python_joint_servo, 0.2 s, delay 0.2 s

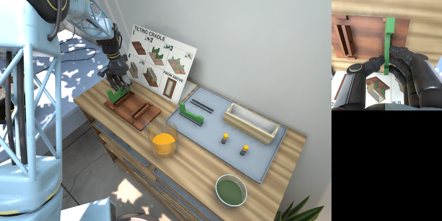R joints 23 37 9 97 -8 47 -47, 726 -199 106, -1 0 -100, 80 60 -1, 6, tips 0 -16 175, 30 14 178, 0 14 178, -30 14 178. Torso joints 516. Base. Camera -10 -265 756, 62 -13 -78, -25 -97 -4
arm.servo_j([0.404, 0.646, 0.157, 1.694, -0.134, 0.817, -0.824])
arm.gripper.move(0.006)
arm.move_thumb(0.000, -0.016, 0.175)
arm.move_index(0.030, 0.014, 0.178)
arm.move_middle(0.000, 0.014, 0.178)
arm.move_ring(-0.030, 0.014, 0.178)
torso.move(0.516)
base.move(0.000, 0.000, 0.000)

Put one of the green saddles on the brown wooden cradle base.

arm.servo_j([0.444, 0.642, 0.186, 1.719, -0.100, 0.773, -0.863])
arm.gripper.move(0.000)
arm.move_thumb(0.000, 0.001, 0.167)
arm.move_index(0.030, 0.004, 0.174)
arm.move_middle(0.000, 0.004, 0.174)
arm.move_ring(-0.030, 0.005, 0.174)
